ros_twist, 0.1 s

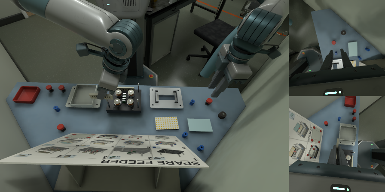R 623 -31 139, -2 -41 -91, -100 4 0, 7. L 581 398 127, 0 0 -100, 100 1 0, 32. Base. Camera 921 121 578, -56 1 -83, -1 100 2

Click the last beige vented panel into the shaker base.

right_twist: {linear: {x: -0.019, y: 0.177, z: -0.124}, angular: {x: 0.00, y: 0.00, z: 0.00}}
right_gripper: {position: 0.000}
left_twist: {linear: {x: 0.000, y: 0.000, z: 0.000}, angular: {x: 0.00, y: 0.00, z: 0.00}}
left_gripper: {position: 0.032}
cmd_vel: {linear: {x: 0.000, y: 0.000}, angular: {z: 0.00}}
